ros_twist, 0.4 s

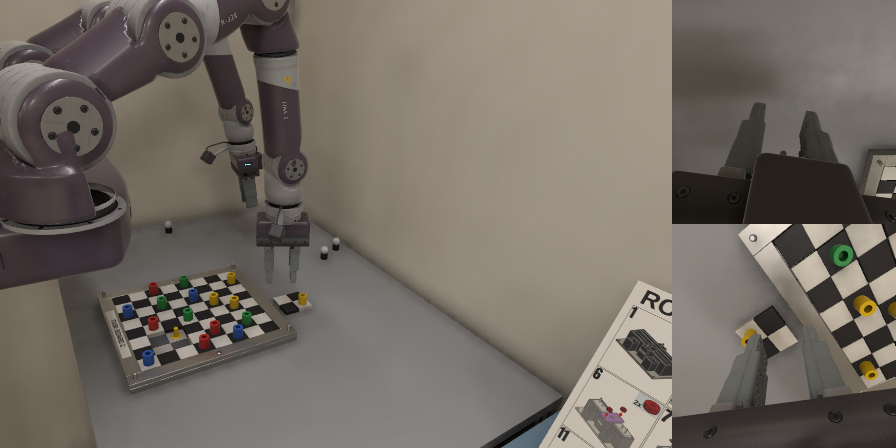R 409 -79 87, 1 4 -100, -91 42 1, 34. L 497 261 112, 13 -3 -99, -18 -98 0, 34. Base. Camera 26 -783 533, 54 75 -39, 83 -56 7

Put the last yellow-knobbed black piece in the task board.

right_twist: {linear: {x: 0.073, y: -0.002, z: -0.022}, angular: {x: -0.07, y: 0.05, z: -0.51}}
right_gripper: {position: 0.034}
left_twist: {linear: {x: 0.000, y: 0.000, z: 0.000}, angular: {x: 0.00, y: 0.00, z: 0.00}}
left_gripper: {position: 0.034}
cmd_vel: {linear: {x: 0.000, y: 0.000}, angular: {z: 0.000}}
